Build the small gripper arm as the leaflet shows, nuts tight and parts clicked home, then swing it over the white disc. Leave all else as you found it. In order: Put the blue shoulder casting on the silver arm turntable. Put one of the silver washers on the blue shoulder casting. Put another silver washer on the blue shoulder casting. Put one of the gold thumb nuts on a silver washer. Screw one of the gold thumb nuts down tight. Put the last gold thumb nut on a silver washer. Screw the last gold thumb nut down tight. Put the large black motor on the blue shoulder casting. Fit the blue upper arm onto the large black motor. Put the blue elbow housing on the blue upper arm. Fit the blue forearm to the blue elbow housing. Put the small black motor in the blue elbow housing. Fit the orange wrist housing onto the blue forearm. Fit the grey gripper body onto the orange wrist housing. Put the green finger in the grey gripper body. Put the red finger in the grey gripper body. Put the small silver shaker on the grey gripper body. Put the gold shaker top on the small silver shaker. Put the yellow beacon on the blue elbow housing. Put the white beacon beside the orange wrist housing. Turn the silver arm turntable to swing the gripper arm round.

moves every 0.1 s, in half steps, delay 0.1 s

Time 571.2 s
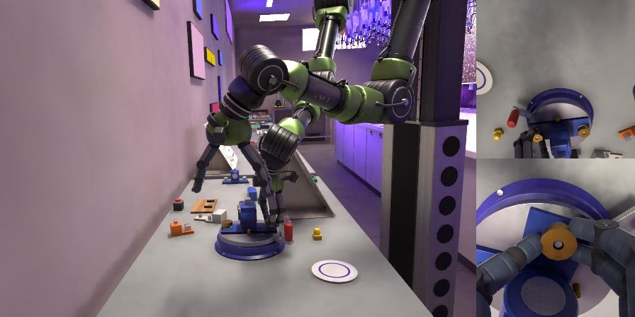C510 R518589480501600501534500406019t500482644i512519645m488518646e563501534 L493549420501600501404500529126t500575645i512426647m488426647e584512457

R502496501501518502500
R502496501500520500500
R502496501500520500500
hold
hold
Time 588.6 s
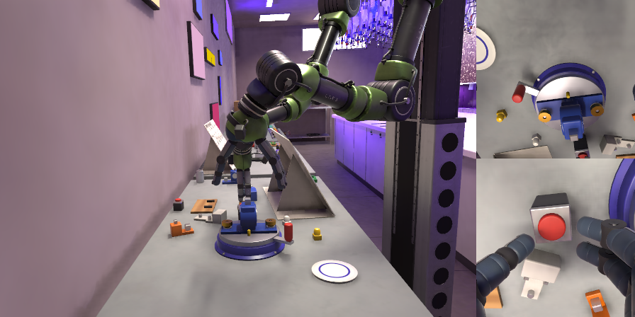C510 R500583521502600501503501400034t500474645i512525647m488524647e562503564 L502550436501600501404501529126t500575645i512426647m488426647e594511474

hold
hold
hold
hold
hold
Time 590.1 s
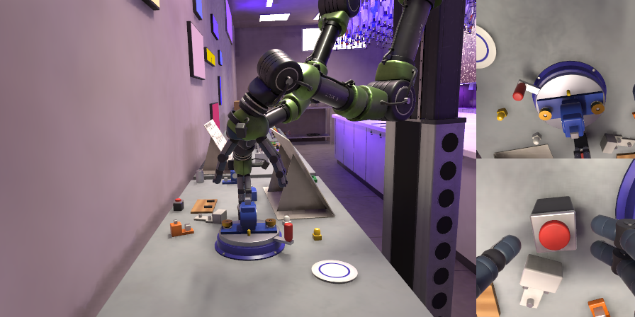C510 R501589523501600500504500400058t500462645i512537647m488537647e560501562 L503549438501600501404500529126t500575645i512426647m488426647e594512474

R501532502
R502528501 L501498502
R502524501
R502518501
hold
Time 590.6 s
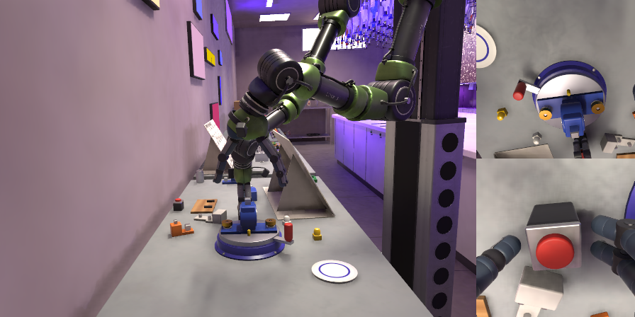C510 R501595523501600500504500400058t500462645i512537647m488537647e556498558 L503549438501600501404500529126t500575645i512426647m488426647e594511474

hold
hold
hold
hold
Rt500504500i500496500m500496500
Rt500505500i500495500m500495500
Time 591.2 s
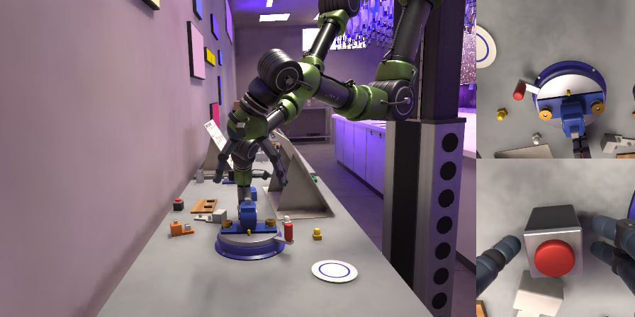C510 R501596523501600500504499400058t500462645i512537647m488537647e556497558 L503549438501600501404500529126t500575645i512426647m488426647e594511474

Ri500495500m500495500
Rt500505500i500495500m500495500
Rt500505500i500495500m500495500
Rt500505500i500495500m500495500
Rt500505500i500495500m500495500
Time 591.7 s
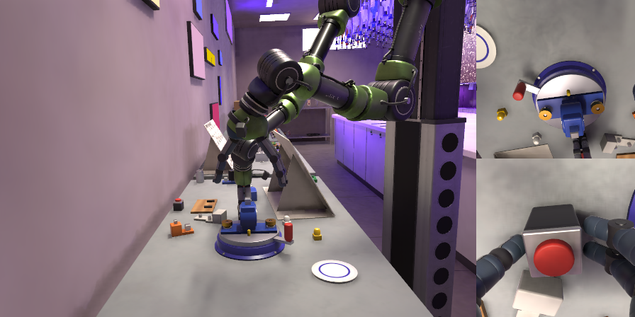C510 R501596523501600500504499400042t500470645i512529647m488529647e556497558 L503549438501600501404500529126t500575645i512426647m488426647e594511474

Rt500505500i500495500m500495500
Rt500499500i500495500m500495500
Rt500501500i500499500m500499500
Rt500512497i500492498m500492498
Rt500524492i500484495m500484495
Rt500530487i500478492m500478492
Rt500528488
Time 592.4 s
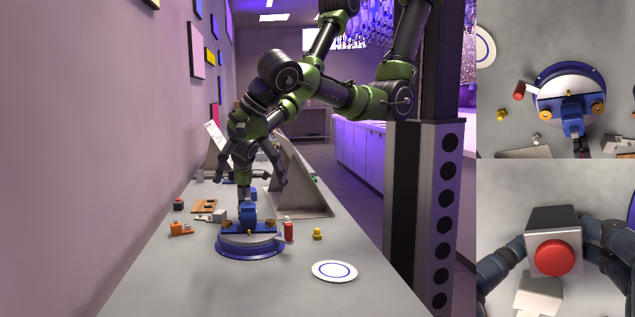C510 R501596523501600500504499400035t500474645i512525647m488525647e556497558 L503549438501600501404500529126t500575645i512426647m488426647e594511474

Ri500476491m500476491
hold
hold
R501478502502496499500
R500458500502490499500
R501442498502478499500
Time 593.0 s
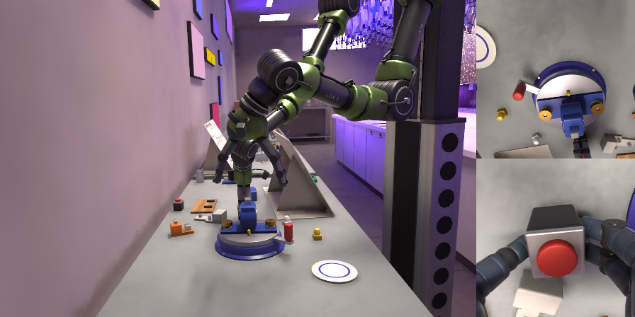C510 R500595523501600500505500400034t500475644i512525647m488525647e556498558 L503549438501600501404500529126t500575645i512426647m488426647e594511474

R503438497502468499500
R504442493500460500500
R503452491501458502500
R503460489500456500500
R503464489500456500500
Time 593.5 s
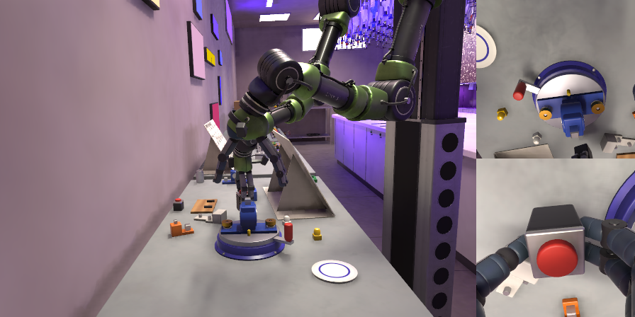C510 R501584521501600501529501404034t500475644i512525647m488525647e563504563 L503549438501600501404500529126t500575645i512426647m488426647e594511474

R501464489500454500500
R503468489500456500500
R504470484500456500500
R507474481500456500500
R508476477500454500500
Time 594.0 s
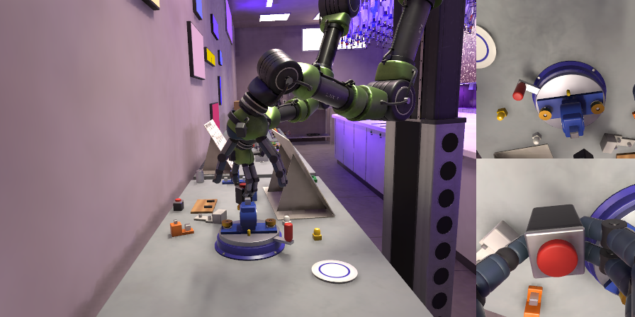C510 R501577517501600502560500420034t500475644i512525647m488525647e569507567 L503549438501600501404500529126t500575645i512426647m488426647e594511474

R509478474500454500500
R508480472500456500500
R510480472498456501500
R510482472498456501500
R508482472498456501500
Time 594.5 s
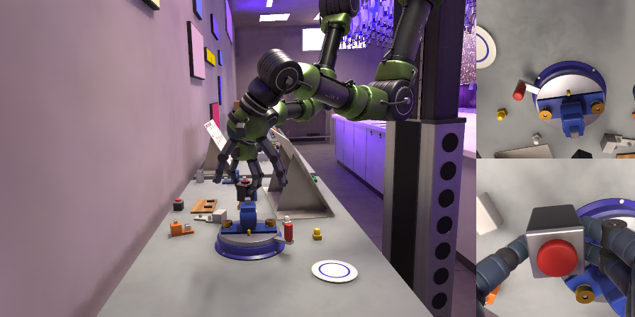C510 R502574512501600502580500440034t500475644i512525647m488525647e571508567 L503549438501600501404500529126t500575645i512426647m488426647e594511474

R508482470498456501500
R507482469500456500500
R509484466500454500500
R508484464500456500500
R506486458498458501500
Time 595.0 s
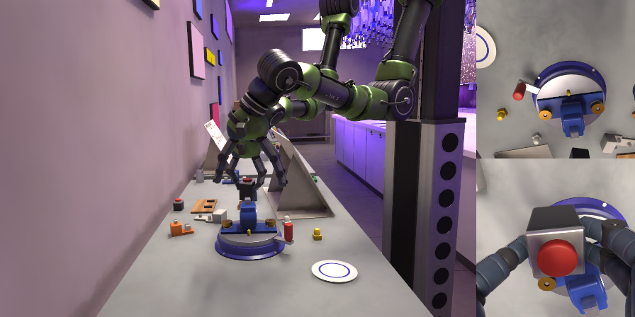C510 R504570504501600502596500472034t500475644i512525647m488525647e574509567 L503549438501600501404500529126t500575645i512426647m488426647e594511474

R505488455498460501500
R504492457498466501500
R504494463500474500500
R503496476498484501500
hold
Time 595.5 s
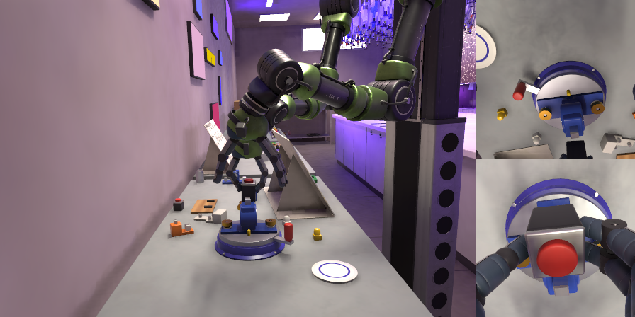C510 R504569496500600502600500494034t500475644i512525647m488525647e573508564 L503549438501600501404500529126t500575645i512426647m488426647e594511474

hold
R501496502
hold
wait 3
R501502502
R501506502501500498500
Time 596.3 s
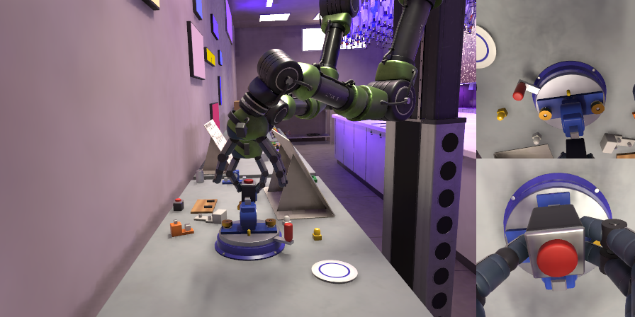C510 R504569495500600502600500495034t500475644i512525647m488525647e573508564 L503549438501600501404500529126t500575645i512426647m488426647e594511474

R498510501t500526490
R498510501
R498510501499498498500
R498510501499498496500
R498512501
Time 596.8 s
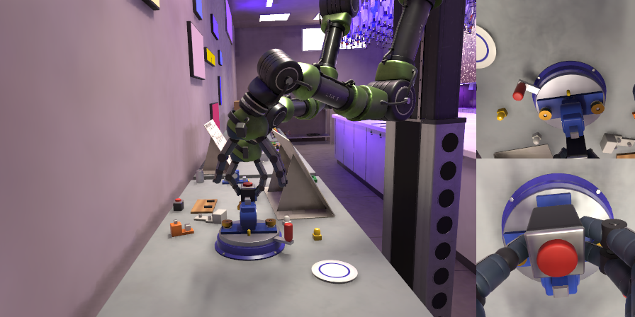C510 R503572495502600502600499496034t500475644i512525647m488525647e572507563 L503549438501600501404500529126t500575645i512426647m488426647e594511474

R498512501501500498500
R498512501501500498500
R501512502
R501512502
R502512501
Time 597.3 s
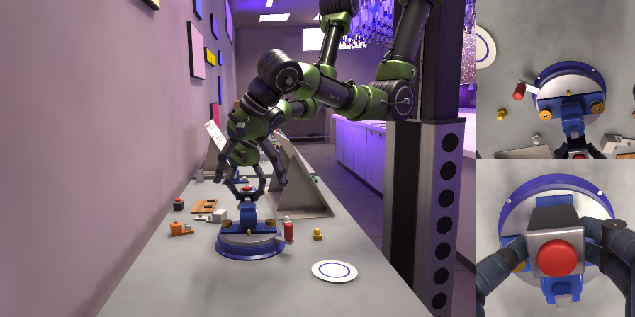C510 R503575495504600503600496496034t500475644i512525647m488525647e570506562 L503549438501600501404500529126t500575645i512426647m488426647e594511474

R502512501
R502510501
R502508501
R501506502
R502506501
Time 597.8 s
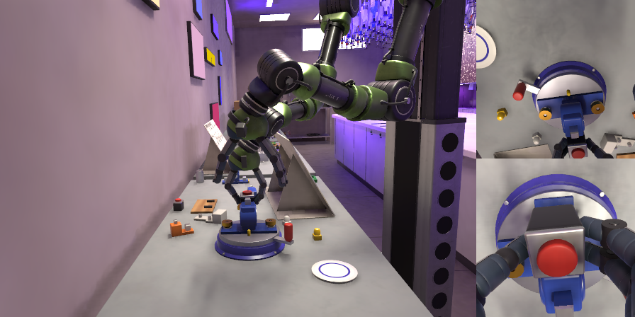C510 R503578494504600503600496496034t500475644i512525647m488525647e570505561 L503549438501600501404500529126t500575645i512426647m488426647e594511474

R502506501
R502506501
R502506501
R503506503
R503508503
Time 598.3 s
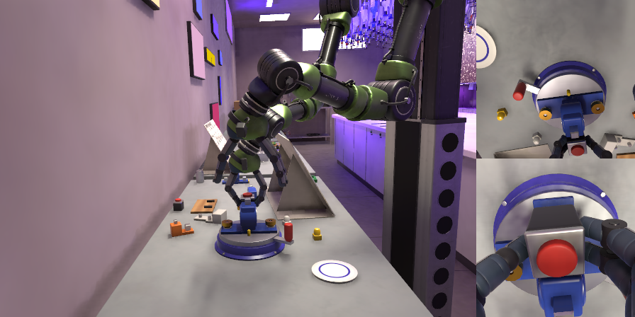C510 R503580494504600503600496496034t500475644i512525647m488525647e569505561 L503549438501600501404500529126t500575645i512426647m488426647e594511474

R501506504
R501506504
R501506504
R503506503
R503506503
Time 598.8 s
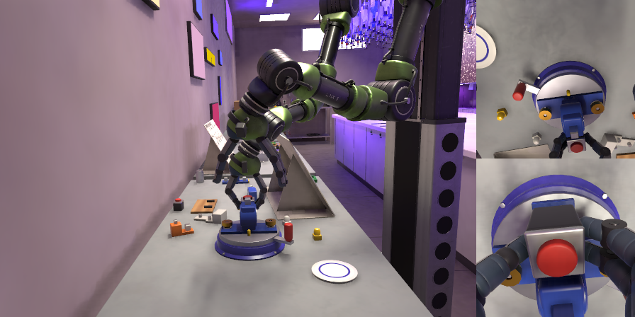C510 R503582494504600503600496496034t500475644i512525647m488525647e569505560 L503549438501600501404500529126t500575645i512426647m488426647e594511474

R503506503
hold
R501504502
R501504502
R501504502
